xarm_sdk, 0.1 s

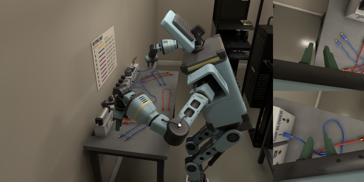R 512 -624 89, 21 -36 -91, -87 -50 0, 28. L 486 446 187, 17 0 -99, 2 -100 0, 28. Base. Camera 148 1340 916, 22 -85 -48, -97 -23 -4
right.set_servo_cartesian([511.8, -624.2, 89.4, -179.9, -24.6, -60.1])
right.set_gripper_position(220)
left.set_servo_cartesian([485.5, 446.1, 187.4, 179.9, -9.7, 1.0])
left.set_gripper_position(219)
base.move(0.0, 0.0, 0.0)

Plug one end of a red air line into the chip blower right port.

right.set_servo_cartesian([472.7, -636.1, 87.3, -179.9, -24.6, -78.2])
left.set_servo_cartesian([485.6, 446.1, 187.3, 179.9, -9.6, 1.0])
base.move(0.1, 0.0, 0.0)
